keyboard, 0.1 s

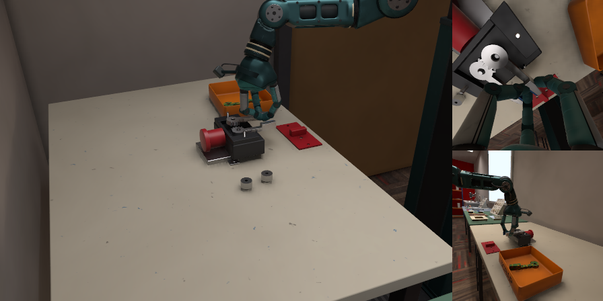R 70 466 991, 12 99 11, 76 -17 62, 5, tips 0 -4 144, 18 10 151, -7 4 148. Base. Camera 535, -2 49 87, 100 3 0

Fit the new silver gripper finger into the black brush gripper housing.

> f2 z29 thumb -1 -2 4 index -1 3 5 middle 7 -15 -21
